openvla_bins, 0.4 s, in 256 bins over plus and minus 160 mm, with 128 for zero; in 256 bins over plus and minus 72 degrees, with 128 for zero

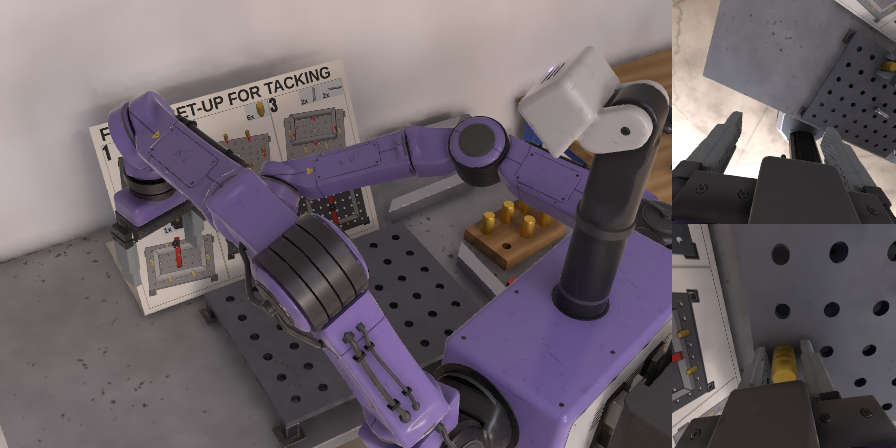R -100 92 1638, -3 74 67, 62 54 -57, 38. L -234 43 1220, -3 75 67, 69 -46 55, 94. Base. Camera 1226, 3 -75 -66

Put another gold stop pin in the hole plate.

131 101 104 128 128 128 104 128 128 128 128 128 128 255 128 128 128
